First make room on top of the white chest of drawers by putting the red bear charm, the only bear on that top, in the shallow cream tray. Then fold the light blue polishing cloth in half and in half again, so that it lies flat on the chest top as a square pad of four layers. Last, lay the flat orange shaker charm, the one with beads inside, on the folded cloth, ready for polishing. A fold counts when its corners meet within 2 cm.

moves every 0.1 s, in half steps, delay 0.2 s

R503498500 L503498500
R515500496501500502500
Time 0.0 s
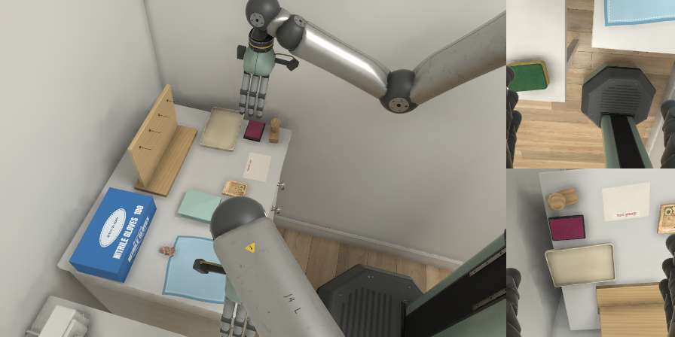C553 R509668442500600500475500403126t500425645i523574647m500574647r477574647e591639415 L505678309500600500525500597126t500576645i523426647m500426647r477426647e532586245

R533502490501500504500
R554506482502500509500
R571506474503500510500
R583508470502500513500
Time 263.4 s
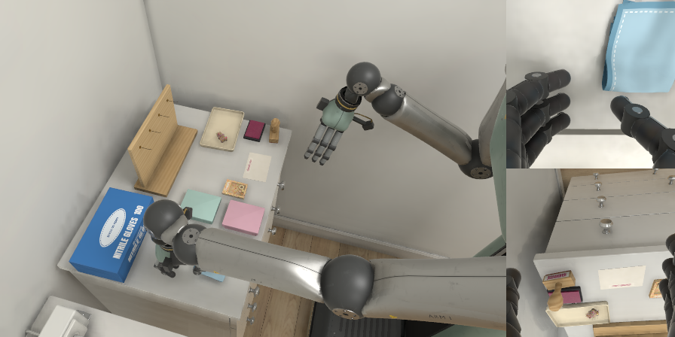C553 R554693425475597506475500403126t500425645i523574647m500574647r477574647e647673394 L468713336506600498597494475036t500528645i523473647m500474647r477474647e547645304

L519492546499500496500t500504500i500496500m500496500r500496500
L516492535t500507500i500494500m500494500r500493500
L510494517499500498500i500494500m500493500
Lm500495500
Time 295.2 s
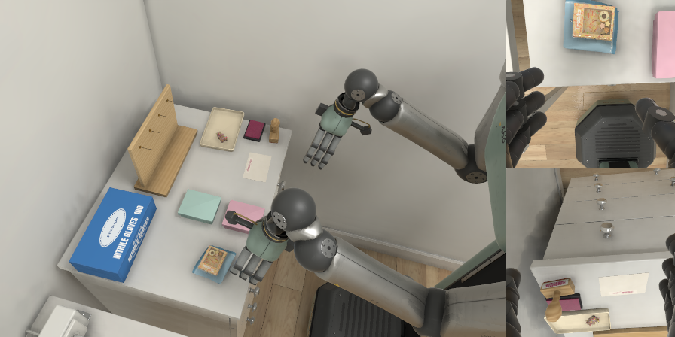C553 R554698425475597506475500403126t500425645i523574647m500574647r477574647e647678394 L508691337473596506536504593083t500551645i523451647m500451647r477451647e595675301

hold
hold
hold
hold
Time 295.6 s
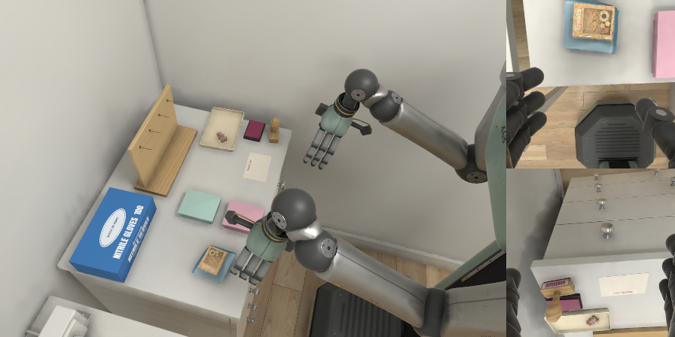C553 R554698425475597506475500403126t500425645i523574647m500574647r477574647e647678394 L508691337473596506536504593083t500551645i523451647m500451647r477451647e595675301

done
